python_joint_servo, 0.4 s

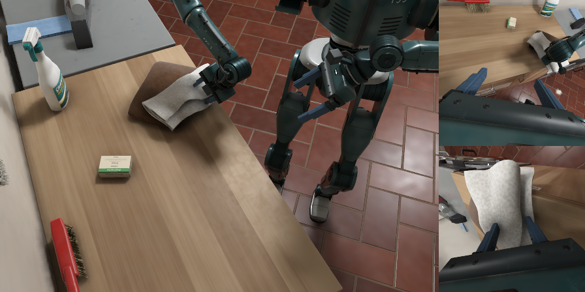R joints 82 73 -110 127 62 -106 84, 278 -410 47, -20 -57 -80, 36 71 -60, 56. L joints 111 23 -100 109 -84 39 -163, 423 -100 266, 21 -67 -71, -95 -31 0, 101. Torso joints 449. Camera 1099 -91 940, -57 -18 -80, -32 95 2
right.servo_j([1.426, 1.272, -1.917, 2.225, 1.090, -1.854, 1.466])
right.gripper.move(0.056)
left.servo_j([1.941, 0.406, -1.749, 1.909, -1.471, 0.673, -2.837])
left.gripper.move(0.101)
torso.move(0.449)

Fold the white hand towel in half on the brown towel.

right.servo_j([1.441, 1.338, -1.899, 2.253, 1.091, -1.809, 1.422])
right.gripper.move(0.043)
